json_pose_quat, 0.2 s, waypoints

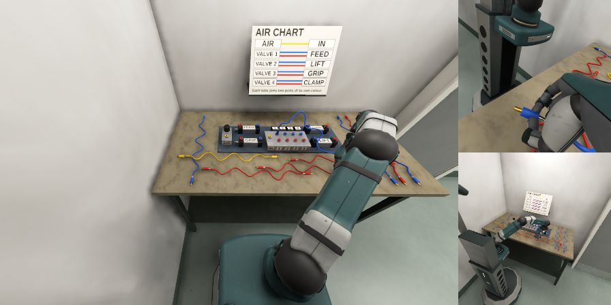R 415 -345 898, -36 -19 -92, -34 94 -6, 1, tips 17 35 105, 19 57 107, 6 45 63. Base. Head 0 49. Camera 18 172 1473, 66 0 -75, -1 -100 0
{"arm": {"position": [0.415, -0.345, 0.898], "rotation": [0.196, 0.163, -0.965, 0.064], "gripper": 0.001, "thumb": [0.017, 0.035, 0.105], "index": [0.019, 0.057, 0.107], "middle": [0.006, 0.045, 0.063]}, "base": [0.000, 0.000, 0.000], "head": [-0.007, 0.849]}

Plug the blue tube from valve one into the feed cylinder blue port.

{"arm": {"position": [0.422, -0.337, 0.912], "rotation": [0.195, 0.165, -0.965, 0.062], "gripper": 0.000, "thumb": [0.021, 0.055, 0.093], "index": [0.023, 0.037, 0.093]}, "base": [0.000, 0.000, -0.001], "head": [-0.020, 0.853]}
